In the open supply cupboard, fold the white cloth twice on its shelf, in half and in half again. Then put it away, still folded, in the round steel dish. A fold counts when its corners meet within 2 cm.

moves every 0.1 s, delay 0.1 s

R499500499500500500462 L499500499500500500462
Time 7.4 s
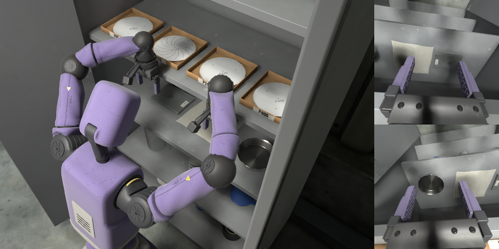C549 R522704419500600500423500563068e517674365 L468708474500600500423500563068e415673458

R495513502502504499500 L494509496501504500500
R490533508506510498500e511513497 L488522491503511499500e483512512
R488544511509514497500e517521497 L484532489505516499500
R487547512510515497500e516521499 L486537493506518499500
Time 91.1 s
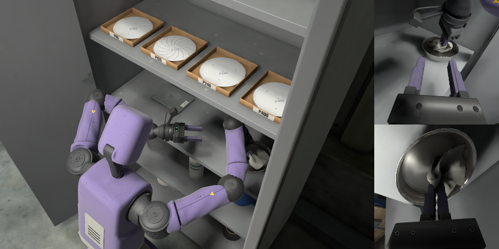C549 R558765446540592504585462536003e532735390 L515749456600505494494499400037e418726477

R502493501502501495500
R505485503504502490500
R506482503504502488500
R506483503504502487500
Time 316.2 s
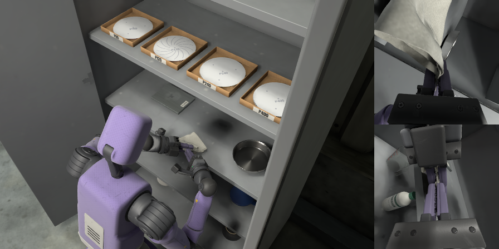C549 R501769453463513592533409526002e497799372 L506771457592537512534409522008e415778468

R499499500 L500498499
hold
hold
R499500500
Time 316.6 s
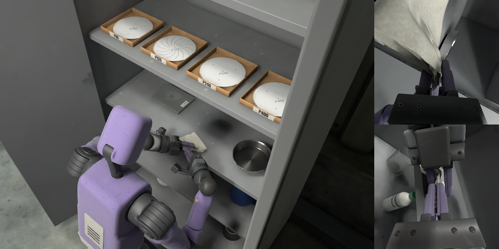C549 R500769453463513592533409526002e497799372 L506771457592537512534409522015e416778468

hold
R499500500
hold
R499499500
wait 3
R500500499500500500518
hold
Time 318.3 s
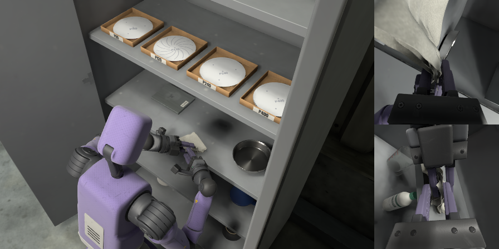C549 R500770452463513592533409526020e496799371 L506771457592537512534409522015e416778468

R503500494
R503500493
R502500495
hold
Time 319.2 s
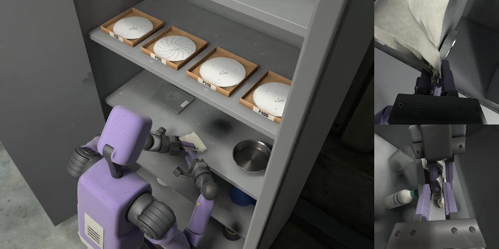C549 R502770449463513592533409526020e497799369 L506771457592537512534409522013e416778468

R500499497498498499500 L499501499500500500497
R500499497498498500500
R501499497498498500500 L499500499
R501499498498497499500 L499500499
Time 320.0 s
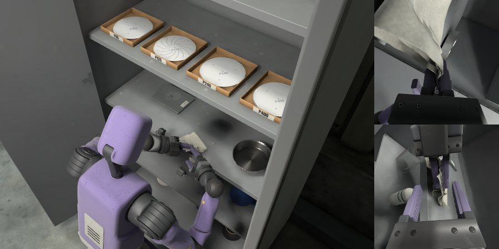C549 R503769448457520588529411535048e502797369 L506771457592538512534409522006e415778468

R506496502496495499500 L500491503496498498500
R507495505495494499500 L499490503495498498500
R508494506495494498500 L499490504495498498500
R508493506494494498500 L500491504495498498500
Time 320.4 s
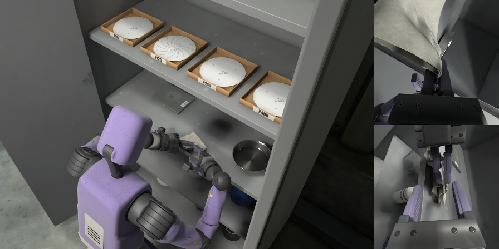C549 R506768450450527582524413543048e509793373 L506768458592536512532410529006e416777469

R509493507493493498500 L500490503495498498500
R510493508493492498500 L500490503495498498500
R510493508494493498500 L500491503496498498500
R506495505497496498500 L499494502
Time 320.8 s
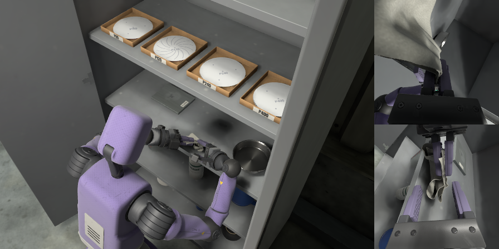C549 R511765454442536572516418555048e517785381 L506764460593535513528411536006e417776469

R501497501 L499497500499500499500
L499499499
hold
hold
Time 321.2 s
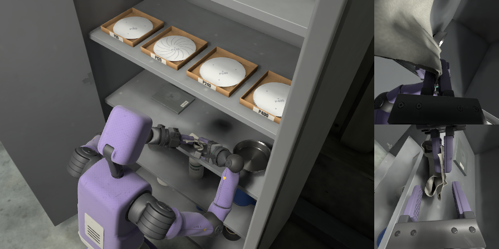C549 R512764455440538571514419556048e520782383 L506763461593534512527412538006e417776469

R500500499494503504509
R500499498489507509500
R500499499489508511500e499499504
R500499499490507510500
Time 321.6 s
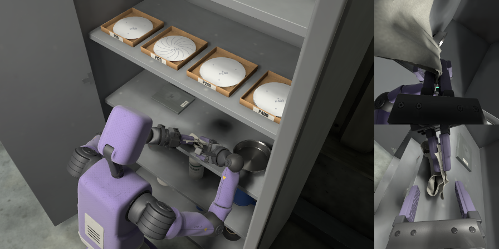C549 R512764454442541570525427563057e520781383 L506763461593534512527411538006e417776469

R500499499491506510500
R500499500492506510500
R500499500493505509500
R500499500495504508500
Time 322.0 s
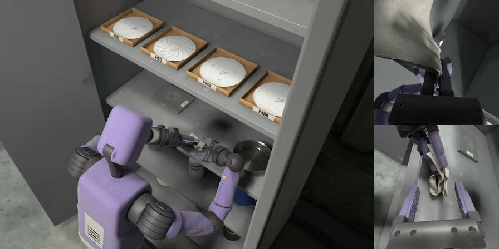C549 R513764455442541570542441569057e520781384 L506763461593534512527412538006e417776469

R500499500496503507500
R499500500497503505500
R499500500498502503500
R500499500499501502500
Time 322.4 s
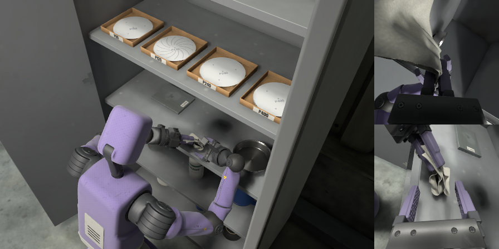C549 R513764455441540571550450570057e520782384 L506763461593534512527411538006e417776469

R499499501
R497501503
R494503506
R492504507
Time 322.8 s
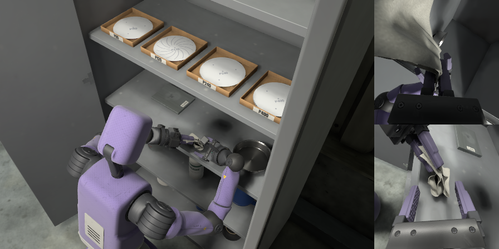C549 R513765456441539571551451570057e519782384 L506763461593534512527411538006e417776469

R491505509
R489505510
R488506511
R489506511
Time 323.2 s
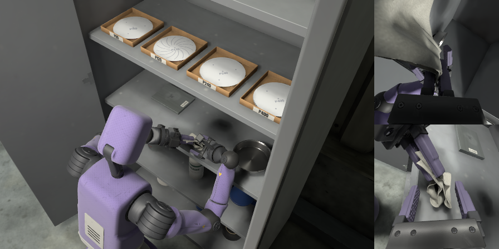C549 R509768461441539571551451570057e518783387 L506763461593534512527411538006e417776469

R493503506
hold
R499499499
hold
R499499499500500501497
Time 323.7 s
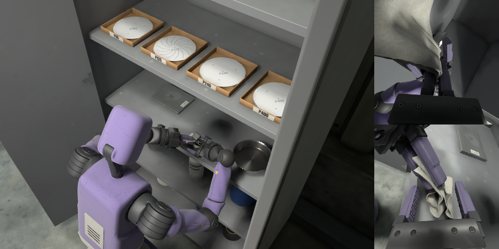C549 R506769464441539571551451570057e516784388 L506763461593534512527411538006e417776469

R499500499500500501496
R500500499
R500500499500500500497
hold
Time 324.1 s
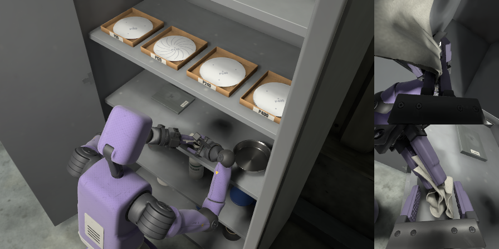C549 R506769464441539571552451570050e516784388 L506763461593534512527411538006e417776469

R499499499500500499497
hold
R499499499500500500497
hold
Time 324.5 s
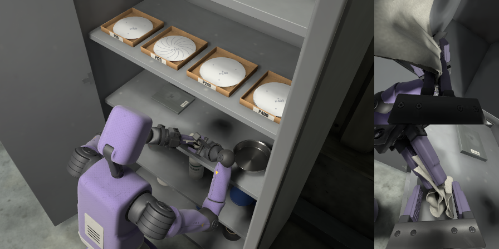C549 R506769464441539571551451570044e516784388 L506763461593534512527411538006e417776469

R499499499500500500497
hold
R500499499500500500497
hold
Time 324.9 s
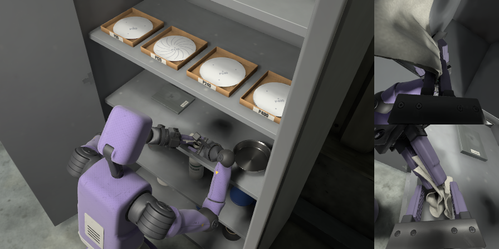C549 R506769464441539571552451570038e516784388 L506763461593534512527411538006e417776469

R499499499500500500497
hold
R499500499501500500497
hold
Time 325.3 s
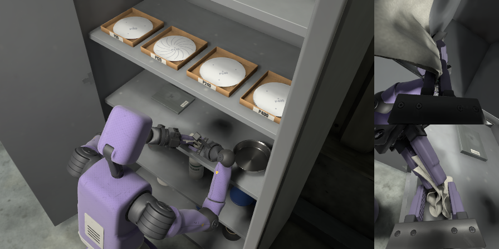C549 R506769464441539571552451570032e516783388 L506763461593534512527411538006e417776469

R499499499500500500497
hold
R499499499500500500497
hold
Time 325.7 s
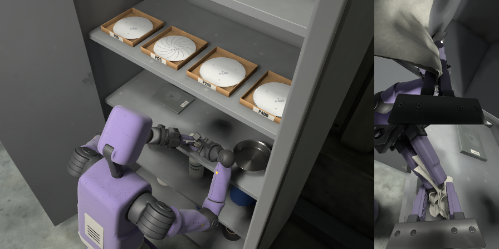C549 R506769463441539571552451570026e516784388 L506763461593534512527411538006e417776469

R499499499500500500497
hold
R499499500500500500497
hold
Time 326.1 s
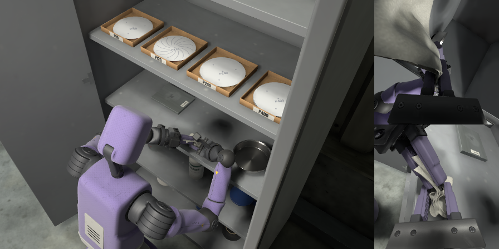C549 R506769464441539571552451570020e516784388 L506763461593534512527411538006e417776469

R500500499500500500496
hold
R500500499500500500496
hold
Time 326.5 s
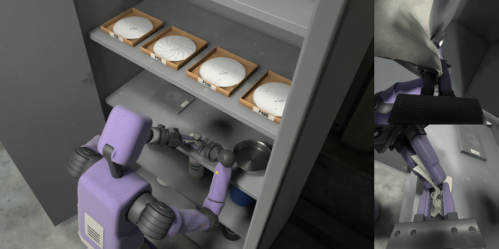C549 R507769464441539571552451570012e516784388 L506763461593534512527412538006e417776469

R499499499500500500497
hold
R499499499500500499497
hold
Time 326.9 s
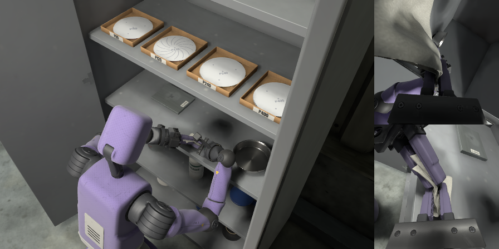C549 R507769464441539571552451570005e516784388 L506763461593534512527412538007e416776469

hold
hold
R499499499500500500497
hold
hold
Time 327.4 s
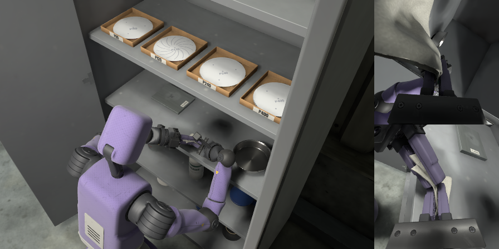C549 R507769464441539571552451570004e516783388 L506763460593534512527412538007e416776469

R498500498501500500505
hold
hold
R499499499500499500505
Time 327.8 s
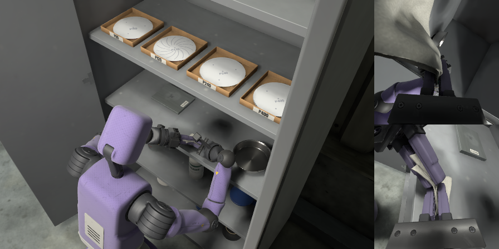C549 R507769464441539571552451570005e516784388 L506763460593534512527412538007e416776469

Re498500505
hold
hold
hold
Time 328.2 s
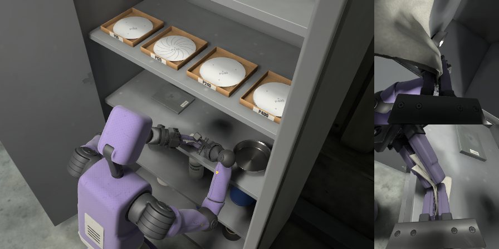C549 R507769464441539571552451570005e515784389 L506763460593534512527412538006e417776469

L500499500500499500518
L500498500
L500497500
L500496500
L499496500
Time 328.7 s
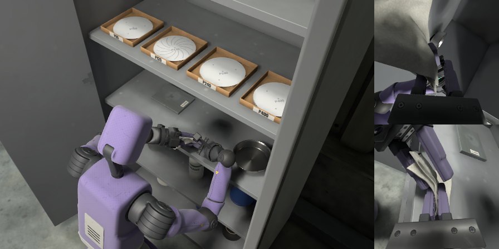C549 R507769464441539571552451570004e515784389 L506763461593534513527412538024e417776469

L499496500
hold
hold
hold
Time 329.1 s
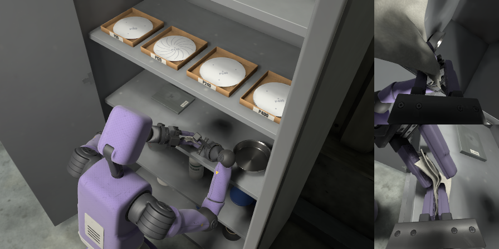C549 R507769464441539571552451570004e515784389 L506762461593534513527412538025e417775470

L494497494
L488495490
L486494491
L487495493
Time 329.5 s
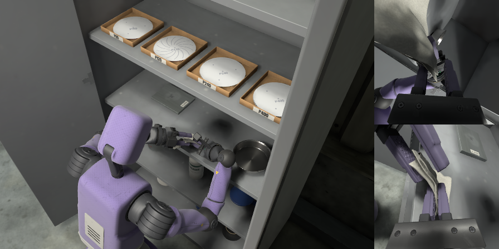C549 R507769464441539571552451570004e515784389 L503760459593534513527412538024e416775470

L487496497
L488496500
L488497502
L488498505
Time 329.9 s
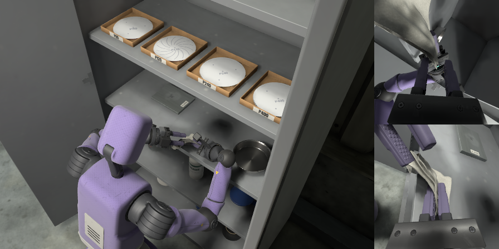C549 R507769464441539571552451570004e515784389 L498759458593534513527412538024e412774471

L488499509501500500500
L488499513502498501500
L487500518503496501500
L486500522504495501500
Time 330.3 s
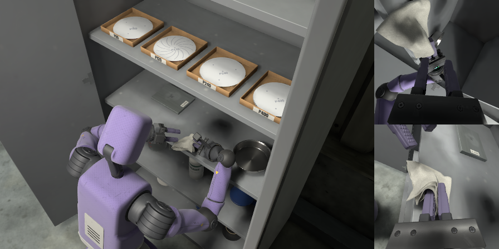C549 R507769464441539571552451570004e515784389 L492759463593534515527411537024e404771471

L485500527504494501500
L486501528504494501500
L491501517503496500500e490498497
L497499504e499503498
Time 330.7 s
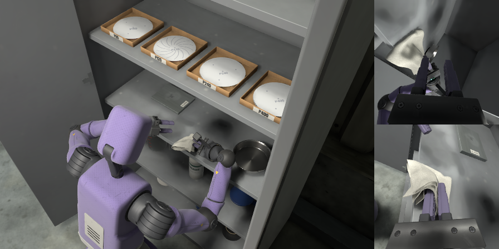C549 R507769464441539571552451570004e515784389 L486759475591534525525409534024e394767471

hold
hold
hold
hold
R499488501502503494500
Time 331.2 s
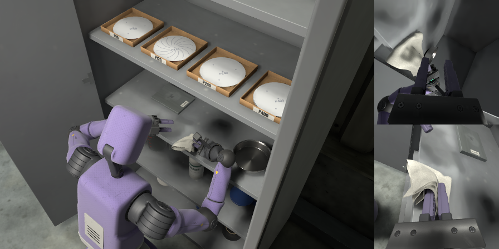C549 R507769464441539571552451570004e515784389 L486759475591534526524409534024e394768470

R499477504505505488500
R501474505507505486500 L499499499
R503475506507505486500
R504478506506505487500
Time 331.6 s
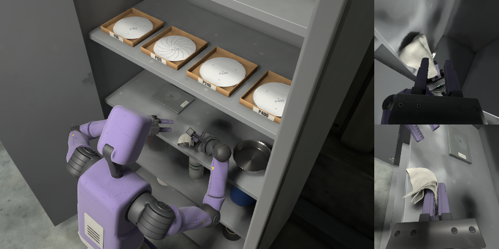C549 R507761466453543577546437563004e518781391 L486759475591534526524409534024e393768470

R506480506505505487500
R511482505505506487500
R516483504504508488500
R523484502504510488500
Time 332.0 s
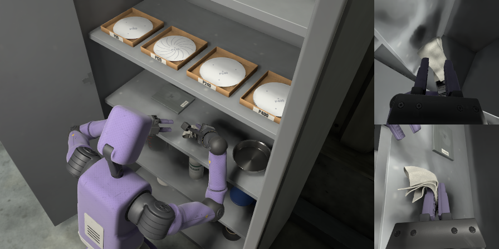C549 R511752469469545584537425554004e521775394 L486759476591534526524409534024e393768470

R529485500503511488500e507490501
R533487498502512488500e507490500
R535489497502512488500
R534491496501512489500
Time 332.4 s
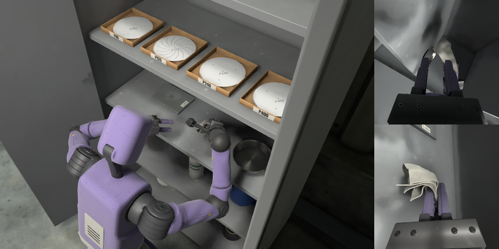C549 R524746469492546589531417546004e524770394 L486759476591534526524409534024e394768470

R533494496500511491500
R530497495499510492500
R527499495499509492500
R527499495499509493500
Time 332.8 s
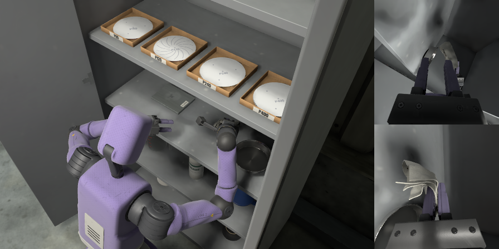C549 R539744468512546588526413542004e528766391 L486759475591534526524409534024e393768470

R526500494499509494500
R525500493498509494500
R525500493498508494500
R525500492498508495500e501498499
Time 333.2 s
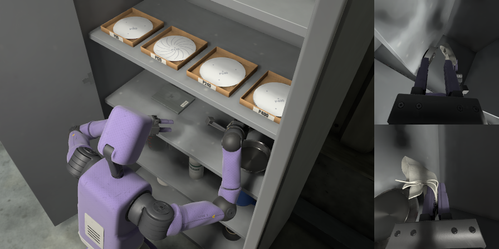C549 R550745466528546584523412541004e530764388 L486759475591534526524409534024e393768470

R524501492498508496500e500499500
R524502491499508496500
R522502491499507497500
R513501494499505498500
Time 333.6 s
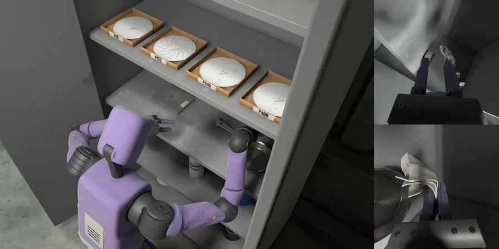C549 R562745462541546579523411540004e530763387 L486759475591534526524409534024e393768470

hold
hold
hold
R499499499
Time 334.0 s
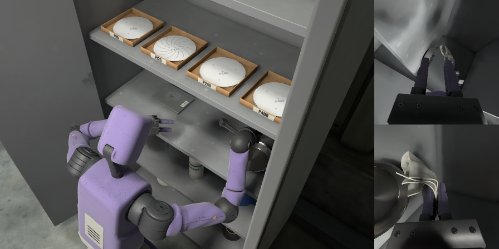C549 R564746461544546577523411540004e531762386 L486759475591534526524409534024e393768470

hold
hold
hold
hold
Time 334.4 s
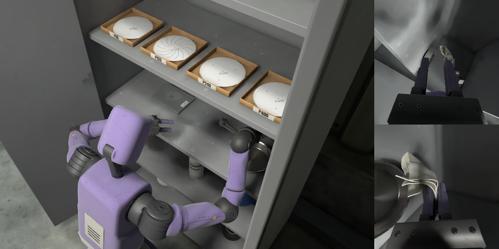C549 R564746461544547577523411540004e531762386 L486759475591534526524409534024e393768470

hold
hold
hold
R498505496
R496511493
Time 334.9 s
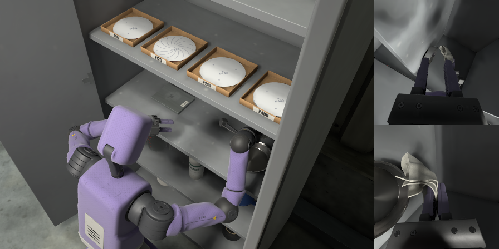C549 R564746461544547577523411540004e531762386 L486759475591534526524409534024e393768470

R496513492
R496512492
R496512493499500501500
R496511493
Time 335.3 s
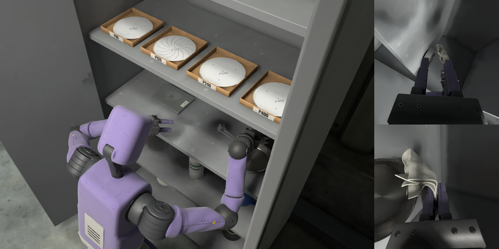C549 R562751459544546577523411540004e530767382 L486759475591534526524409534024e393768470

R495511493498500501500
R495511492496500502500
R495511492494499503500
R495511493493499504500
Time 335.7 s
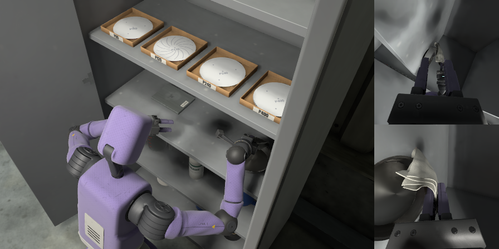C549 R561756456543550575525413543004e530769378 L486759475591534526524409534024e393768470

R495510493493500504500
R495509493493500504500
R495508494494500503500
R496508494494500502500e499501505
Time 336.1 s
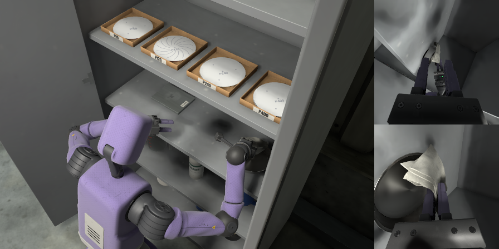C549 R559761453539560570529420552004e530769378 L486759475591534526524409534024e393768470

R497508494493500501500
R497507495493501500500
R497506495493501500500
R497505495493500500500
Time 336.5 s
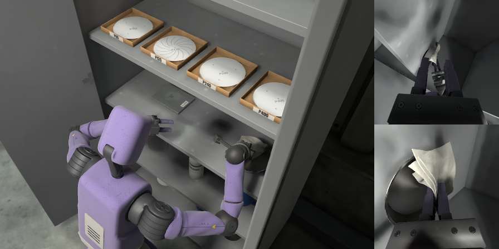C549 R558765451538567563531426560004e530769378 L486759475591534526524409534024e394768470

R498503497
hold
hold
hold
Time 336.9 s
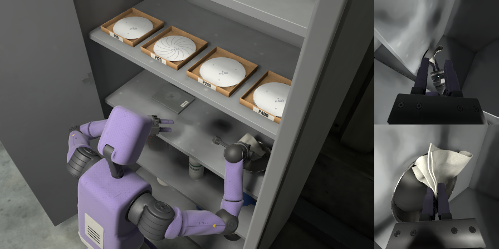C549 R557767450538571559531430564004e531768379 L486759475591534526524409534024e394768470

R499499499500500499500
hold
R499501498499500500500
R499504497498500501500
